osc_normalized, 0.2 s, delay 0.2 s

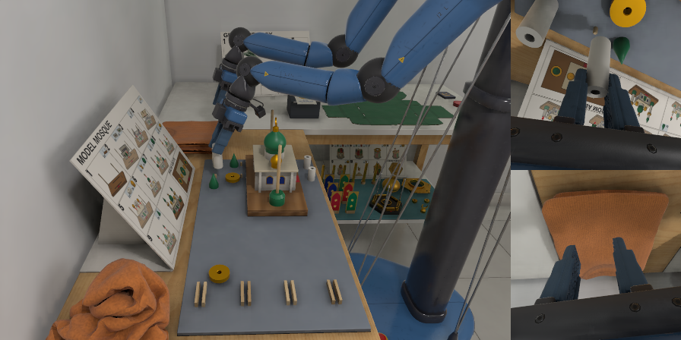R 625 -297 129, 33 6 -94, -17 98 0, 40. L 617 -8 113, 42 14 -90, -33 94 0, 23. Base. Camera 556 904 574, -4 -86 -51, -100 4 2

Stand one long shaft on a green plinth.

[0.000, 0.000, 0.000, 0.000, 0.000, 0.000, 0.16, -0.165, 0.144, 0.166, -0.038, 0.124, -0.088, 1.00, 0.000, 0.000, 0.000]
